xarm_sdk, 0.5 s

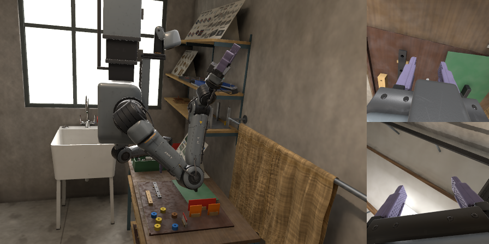R 394 -308 923, 26 -46 85, 53 80 27, 94. L 295 450 102, 0 0 -100, 99 12 0, 48. Base. Camera 25 -1283 914, 20 95 -25, 98 -19 8
right.set_servo_cartesian([394.5, -307.7, 922.8, 17.6, 26.8, -25.4])
right.set_gripper_position(850)
left.set_servo_cartesian([295.5, 449.8, 102.2, -179.8, -0.1, 97.0])
left.set_gripper_position(433)
base.move(0.0, 0.0, 0.0)

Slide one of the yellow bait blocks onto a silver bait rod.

right.set_servo_cartesian([394.5, -307.6, 922.8, 17.6, 26.8, -25.4])
left.set_servo_cartesian([279.9, 328.4, 94.6, -179.7, 0.3, 97.0])
base.move(-0.1, 0.0, 0.0)
